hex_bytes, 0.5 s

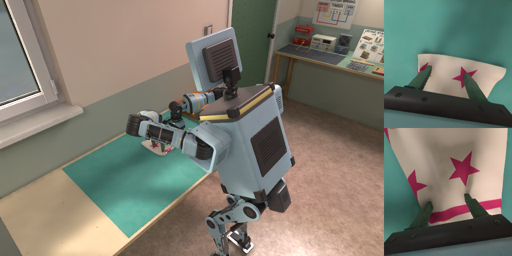R -119 1069 1415, 1 100 0, -73 0 68, 77. L -234 1069 1288, 0 100 -1, -74 1 68, 76. Base. Camera 1091, -1 58 81, 100 2 0

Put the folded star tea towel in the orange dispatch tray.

80380283D8008008005747F88048348008008004EA800800800
